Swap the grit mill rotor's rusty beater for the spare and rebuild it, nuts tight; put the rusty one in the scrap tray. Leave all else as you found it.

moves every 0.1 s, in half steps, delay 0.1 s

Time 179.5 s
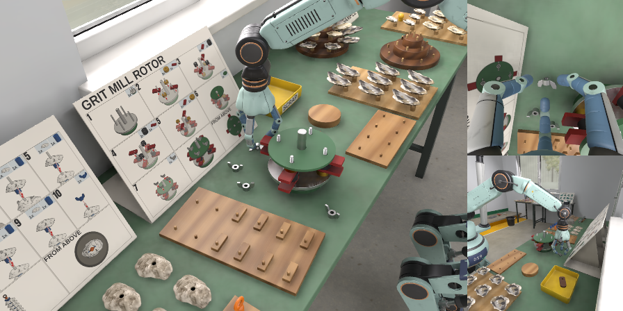C540 R505663465500600500565500424046t500469647i527515646m473515646e582563449

R504528501498490500500t500510497i489494496m511494496
R504530501500492500500t500504499i495498499m505498499
R502524500t500510497i488493496m512493496
R500514500t500496501i504502502m496502502
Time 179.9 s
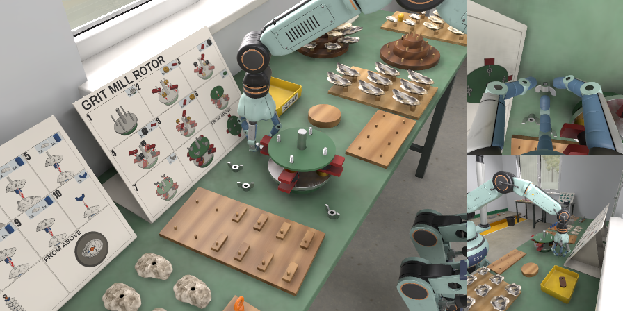C540 R506669465500600500569500427030t500476645i520512644m480511644e581565450

R500506500
Rt500494502i507504503m493504503
hold
Rt500504501i496498501m504498501
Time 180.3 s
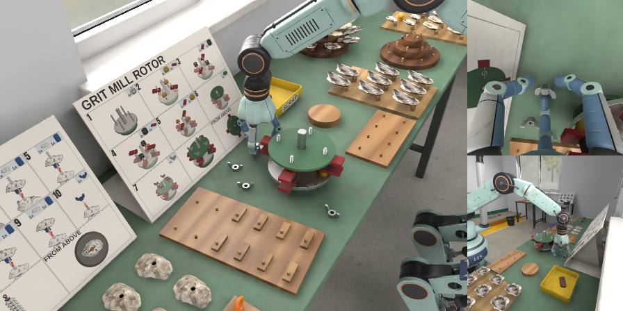C540 R506670465500600500568500427039t500472646i524514646m477513646e581565450

Rt500511500i490494500m510494500
Rt500511500i490494500m511494500
Rt500512500i490494500m510494500
Rt500503499i496498498m504498498
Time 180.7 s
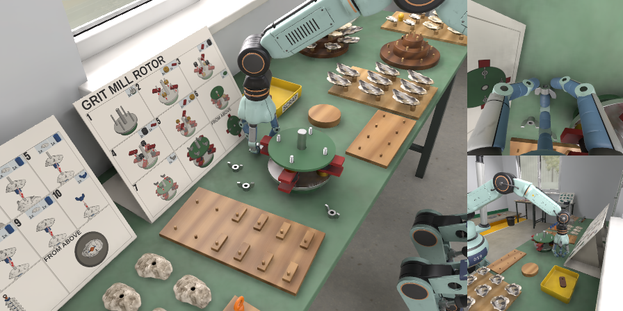C540 R506670465500600500568500427017t500483646i514508647m486508647e581565450

Rt500506498i491495496m508495496
Rt500505497i491495495m509495495
Rt500506498i493496497m508496497
hold
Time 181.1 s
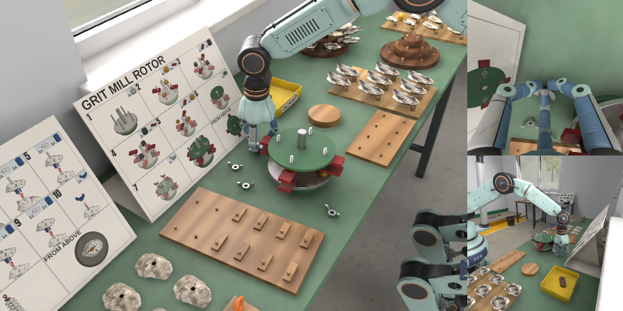C540 R506670465500600500568500427011t500486646i512506645m488506646e581565450

hold
Rm508496496
hold
hold
